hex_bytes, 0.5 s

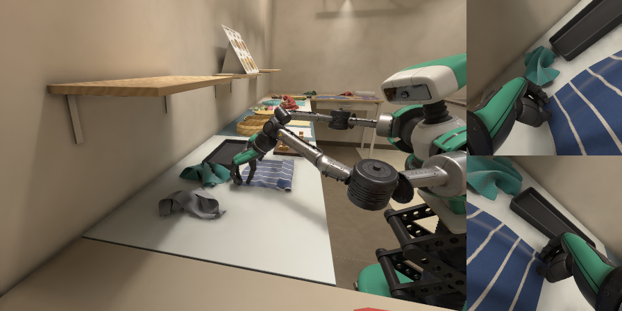R 104 391 1093, 0 100 0, -97 0 25, 15, tips 14 30 124, 21 61 125, 4 59 125, -12 61 121, -28 61 109. L 37 391 852, 0 100 0, 97 0 -26, 12, tips 15 -31 124, 21 -59 126, 4 -59 125, -12 -57 122, -28 -62 109. Base. Camera 406, 0 33 94, 100 0 0

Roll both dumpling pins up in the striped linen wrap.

800800800800800800FFF80684F8048007AE8018007A18028007B38017FC79E8017FF804804800800800FFF8027B880180186B7F28008667FC7FF85D80A7FE84E801800800800
